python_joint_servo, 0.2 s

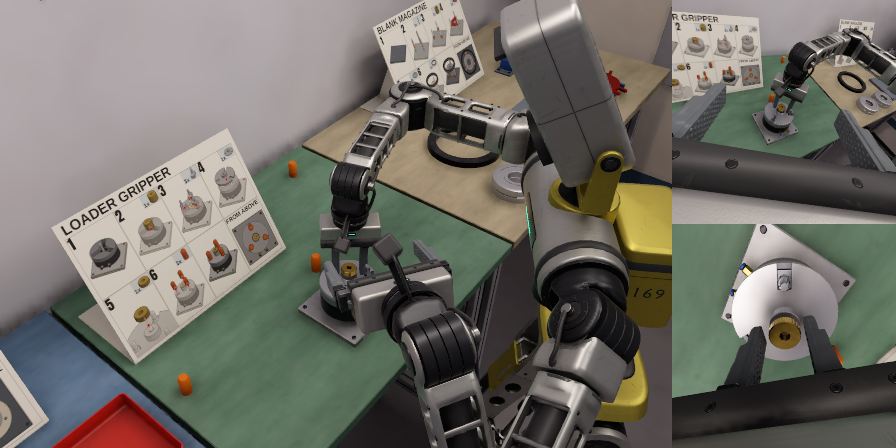R joints 89 29 -90 105 -91 90 -25, 410 -74 118, 1 0 -100, 98 18 1, 39. L joints 42 56 17 121 -60 86 -5, 342 223 424, 37 -88 -30, -92 -40 5, 110. Torso joints 425. Base. Camera 306 822 990, 11 -76 -64, -99 -13 -1
right.servo_j([1.560, 0.507, -1.564, 1.833, -1.586, 1.571, -0.429])
right.gripper.move(0.039)
left.servo_j([0.737, 0.973, 0.295, 2.106, -1.051, 1.496, -0.095])
left.gripper.move(0.110)
torso.move(0.425)
base.move(0.000, 0.000, 0.000)

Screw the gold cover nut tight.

right.servo_j([1.558, 0.503, -1.563, 1.829, -1.586, 1.579, -0.891])
